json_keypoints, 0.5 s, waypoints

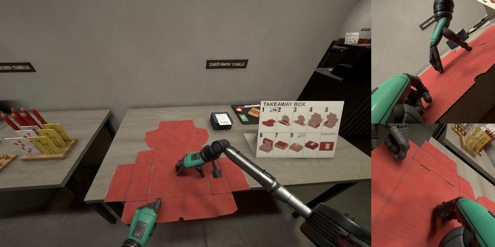R 442 -62 795, 0 2 -100, 18 98 2, 96, tips 15 -12 123, 21 106 124, 4 106 125, -13 107 122, -28 104 102. L 306 81 773, 54 -20 -82, -77 28 -58, 19, tips 17 -24 107, 17 -71 108, 6 -44 74, -10 -40 66, -22 -39 60. Base. Head -5 35. Camera 117 -8 1367, 77 -7 -63, -9 -100 1
{"right": {"points": [441.5, -64.8, 915.1, 431.3, -119.1, 793.8, 452.7, -5.2, 796.4], "thumb": [14.9, -12.2, 123.0], "index": [21.0, 105.9, 124.2], "middle": [4.3, 105.9, 124.5], "ring": [-12.5, 106.7, 121.6], "little": [-28.1, 104.4, 102.2]}, "left": {"points": [240.8, 104.9, 871.0, 291.0, 86.3, 761.9, 320.5, 75.4, 784.2], "thumb": [17.1, -23.6, 106.5], "index": [16.8, -70.8, 107.9], "middle": [6.2, -43.6, 74.2], "ring": [-9.9, -40.0, 66.1], "little": [-21.7, -39.0, 59.9]}, "base": [0.0, 0.0, 0.000], "head": [-0.086, 0.612]}

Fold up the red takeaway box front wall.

{"right": {"points": [441.8, -65.4, 909.8, 431.2, -120.2, 788.8, 452.5, -6.2, 790.9], "thumb": [14.8, -12.0, 123.4], "index": [21.1, 105.6, 124.2], "middle": [3.5, 106.6, 125.9], "ring": [-12.6, 106.7, 121.6], "little": [-28.2, 104.3, 102.2]}, "left": {"points": [244.4, 104.5, 876.2, 294.6, 85.9, 767.1, 324.1, 74.9, 789.3], "thumb": [16.3, -24.1, 106.7], "index": [16.7, -70.2, 107.4], "middle": [6.2, -43.6, 73.6], "ring": [-10.0, -40.1, 65.4], "little": [-21.5, -39.0, 59.9]}, "base": [0.0, 0.1, 0.000]}
